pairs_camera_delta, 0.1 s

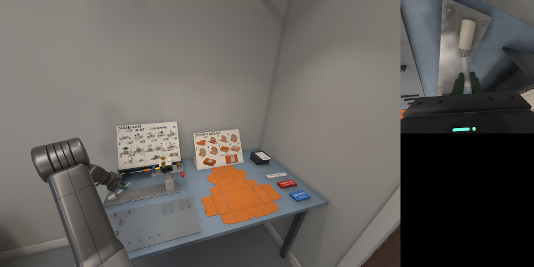R -474 334 837, 30 61 73, -61 -47 64, 15. Camera 707, 0 -92 -40

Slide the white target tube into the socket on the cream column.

position x=+1 y=+3 z=-4 rotation rx=+2.0 ry=+3.6 rz=+4.3 grip=-15
